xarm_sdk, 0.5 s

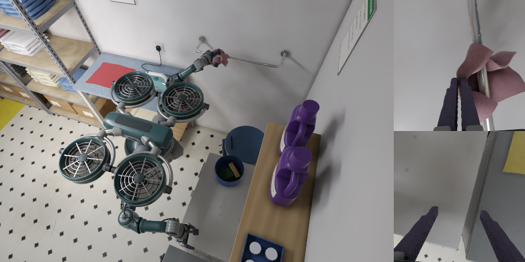R 416 -368 132, 34 6 -94, 18 -98 0, 76. L 177 746 404, 23 94 -24, -6 -23 -97, 4. Camera 597 -506 1449, -26 48 -84, 93 36 -8
right.set_servo_cartesian([416.0, -368.5, 132.3, 179.9, -20.0, 10.2])
right.set_gripper_position(803)
left.set_servo_cartesian([177.1, 745.8, 403.5, -103.9, -0.1, -13.9])
left.set_gripper_position(46)

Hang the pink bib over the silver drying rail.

right.set_servo_cartesian([415.9, -368.5, 132.0, 179.9, -20.0, 10.2])
left.set_servo_cartesian([177.5, 722.4, 371.0, -105.7, -0.1, -13.9])
left.set_gripper_position(48)
